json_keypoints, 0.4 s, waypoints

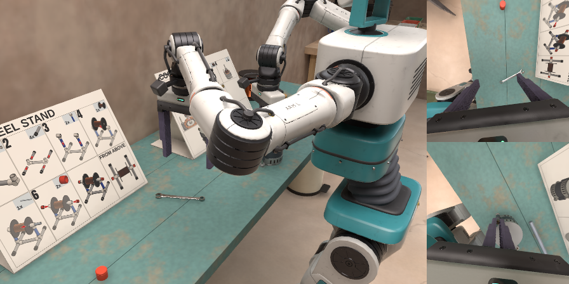R 301 48 96, 0 0 -100, 81 -58 0, 9. L 330 381 178, 0 0 -100, 99 13 0, 108. Base. Camera -172 991 618, 51 -73 -45, -82 -58 0
{"right": {"points": [300.8, 48.1, 216.0, 288.9, 56.8, 96.0, 312.8, 39.8, 95.9]}, "left": {"points": [329.5, 380.8, 297.8, 393.3, 389.0, 177.9, 265.9, 372.4, 177.8]}, "base": [0.0, 0.0, 0.000]}

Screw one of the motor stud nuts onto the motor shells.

{"right": {"points": [300.7, 48.0, 214.9, 300.1, 62.5, 95.0, 301.5, 34.2, 94.9]}, "left": {"points": [329.7, 380.7, 297.7, 393.5, 389.1, 177.8, 266.1, 372.4, 177.6]}}
